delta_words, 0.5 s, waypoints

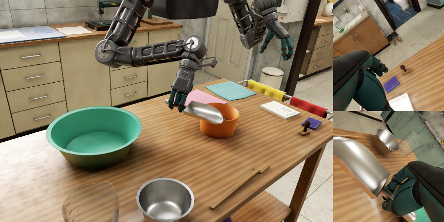R 71 448 884, -13 99 6, -31 2 -95, 0, tips 15 44 123, 22 60 123, 6 33 82, -12 59 123. L 484 315 1176, 0 100 0, -64 0 77, 96, tips 15 12 123, 21 -106 124, 4 -106 125, -13 -107 122. Camera 602, 2 47 88, 100 -5 0

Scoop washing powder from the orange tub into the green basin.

R right 18 up 14 away 6 ccw 22 tipleft 2t495505498i499493497m500504508r501493497
